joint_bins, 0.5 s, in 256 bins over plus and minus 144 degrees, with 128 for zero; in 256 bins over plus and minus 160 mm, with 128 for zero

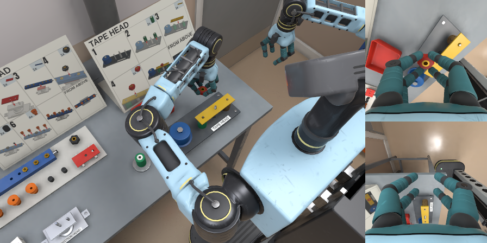R joints 85 89 -75 125 -85 98 37, 363 -353 1031, 0 0 -100, -100 1 0, 30, tips 19 -23 131, 19 23 131, -19 23 131, -19 -23 131. L joints 82 1 -78 80 80 -101 112, 435 -73 999, -1 1 -100, -82 -57 1, 8, tips 19 11 131, 19 -13 131, -19 -13 131, -19 12 130. Torso joints 717. Base. Camera 14 370 1816, 39 -32 -87, -64 -77 0

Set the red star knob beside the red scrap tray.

128 128 128 128 128 128 128 69 128 128 128 128 128 128 128 128 128 128 128 128 125 125 125 115 125 134 97 0 128 126 127 128 131 127 128 131 126 128 125 127 128 128 128 128
